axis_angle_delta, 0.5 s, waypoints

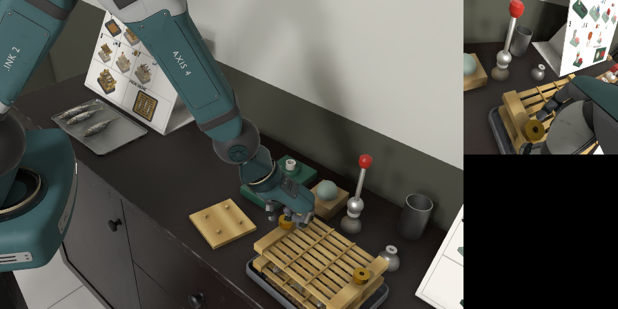R 547 -8 964, -2 25 -97, 91 -40 -13, 24, tips 15 20 124, 15 74 125, 6 43 72. Base. Camera 343 -625 1597, 12 79 -60, 99 -15 1

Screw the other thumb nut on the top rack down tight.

position: 0.0 0.3 0.0; rotation: -0.48 0.08 0.87 35.9; gripper: 2.4; thumb: 0.0 0.0 0.0; index: 0.0 0.0 0.0; middle: 0.0 0.0 0.2
base: 0.0 0.0 0.0
